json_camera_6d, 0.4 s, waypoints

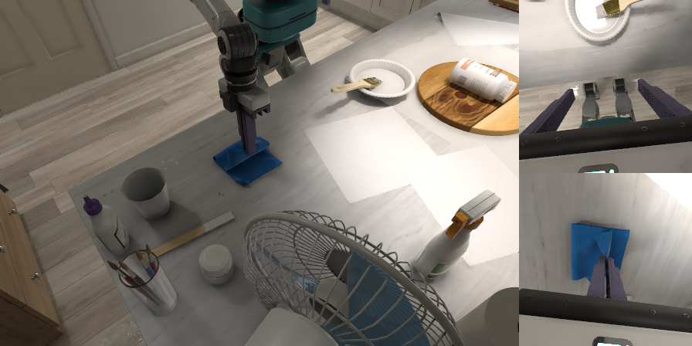R -25 -63 833, 7 75 66, 61 49 -62, 4. L 246 -530 995, 4 64 77, -79 49 -37, 128. Camera 658, -4 -64 -77
{"right": {"position": [-0.025, -0.063, 0.833], "rotation": [0.791, -0.445, 0.419, 0.608, 0.495, -0.621], "gripper": 0.004}, "left": {"position": [0.246, -0.530, 0.995], "rotation": [0.615, 0.589, -0.525, -0.788, 0.494, -0.368], "gripper": 0.128}}

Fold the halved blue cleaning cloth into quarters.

{"right": {"position": [-0.010, -0.026, 0.849], "rotation": [0.792, -0.432, 0.432, 0.606, 0.471, -0.641], "gripper": 0.000}, "left": {"position": [0.246, -0.530, 0.995], "rotation": [0.615, 0.590, -0.524, -0.788, 0.494, -0.369], "gripper": 0.128}}
